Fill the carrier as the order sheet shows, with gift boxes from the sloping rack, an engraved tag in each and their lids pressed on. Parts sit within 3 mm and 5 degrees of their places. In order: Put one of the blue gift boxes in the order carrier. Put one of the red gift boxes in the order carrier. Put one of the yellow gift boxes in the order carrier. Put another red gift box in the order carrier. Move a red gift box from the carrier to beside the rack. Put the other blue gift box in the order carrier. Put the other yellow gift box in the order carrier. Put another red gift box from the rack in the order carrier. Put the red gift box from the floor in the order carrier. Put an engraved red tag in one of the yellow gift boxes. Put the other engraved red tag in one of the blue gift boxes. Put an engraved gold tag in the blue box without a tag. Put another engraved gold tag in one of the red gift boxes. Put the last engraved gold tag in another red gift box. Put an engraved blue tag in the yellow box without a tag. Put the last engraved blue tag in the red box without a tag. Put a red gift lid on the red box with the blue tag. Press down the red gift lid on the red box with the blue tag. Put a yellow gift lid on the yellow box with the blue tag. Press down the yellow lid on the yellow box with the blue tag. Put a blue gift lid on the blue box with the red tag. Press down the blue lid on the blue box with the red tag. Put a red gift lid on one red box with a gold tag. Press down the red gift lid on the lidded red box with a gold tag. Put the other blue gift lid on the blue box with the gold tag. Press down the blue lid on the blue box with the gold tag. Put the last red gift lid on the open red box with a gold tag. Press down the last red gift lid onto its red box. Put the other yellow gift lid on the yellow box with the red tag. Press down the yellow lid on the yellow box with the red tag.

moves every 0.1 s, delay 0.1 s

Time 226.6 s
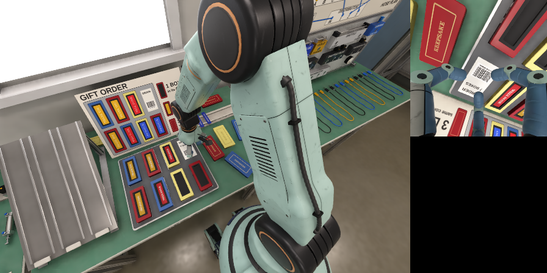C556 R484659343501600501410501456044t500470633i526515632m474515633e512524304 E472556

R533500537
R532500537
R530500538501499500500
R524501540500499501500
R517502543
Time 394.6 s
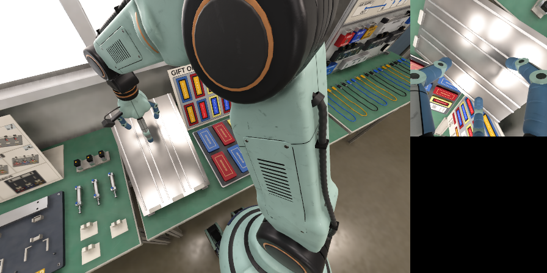C556 R446615337500600501453500588099t500443647i550529647m450529647e510517290 E472556

B501508500
B500508500
B500509500
B501510500
B501510500
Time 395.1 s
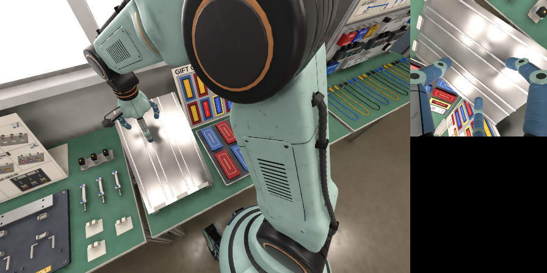C556 R446615337500600501453500588099t500443647i550529647m450529647e510517290 E472556

B500510500
B500511500
B501511500
B501511500
B500510500
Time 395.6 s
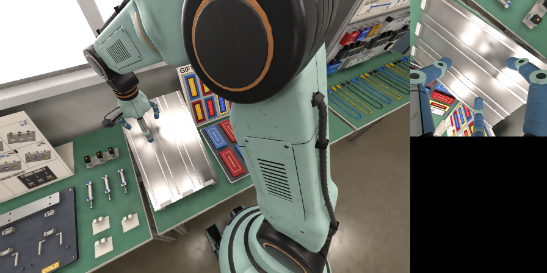C556 R446615337500600501453500588099t500443647i550529647m450529647e510517290 E472556

B500510500
B501510500
B501510500
B501510500
B500510501
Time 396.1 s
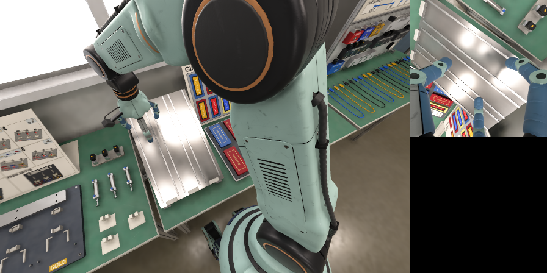C556 R446615337500600501453500588099t500443647i550529647m450529647e510517290 E472556

B500509501
B500508500
B501507499
B501507500
B500506500
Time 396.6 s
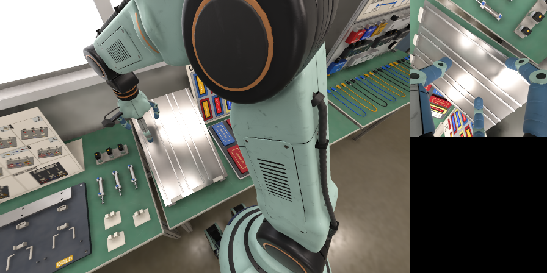C556 R446615337500600501453500588099t500443647i550529647m450529647e510517290 E472556

B500505500
B500504500
B500504500
B500503500
hold
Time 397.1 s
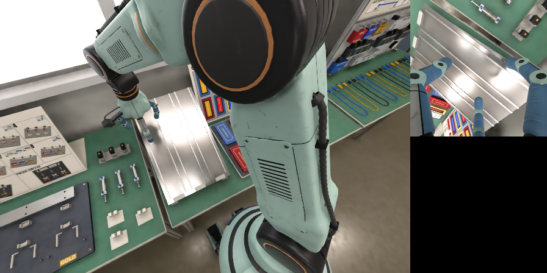C556 R446615337500600501453500588099t500443647i550529647m450529647e510517290 E472556

hold
hold
hold
hold
hold
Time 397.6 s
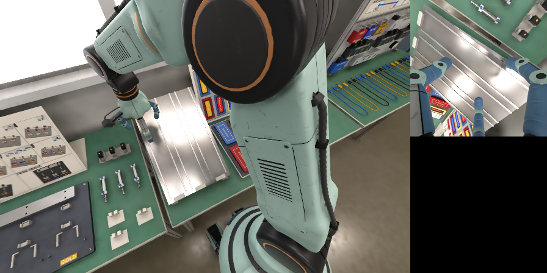C556 R446615337500600501453500588099t500443647i550529647m450529647e510517290 E472556

hold
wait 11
R497500501
R494500502
R488500503501500501500
R481499504502501501500
